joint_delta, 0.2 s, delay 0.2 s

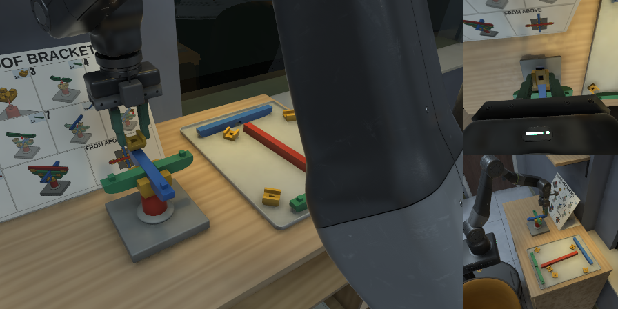R joints -15 38 80 0 62 15, 583 74 162, 1 0 -100, 0 -100 0, 33. Torso joints 405. Base. Camera 49 217 488, 68 -46 -57, -55 -84 2

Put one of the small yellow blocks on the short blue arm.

R500504505500491499490 B500500500
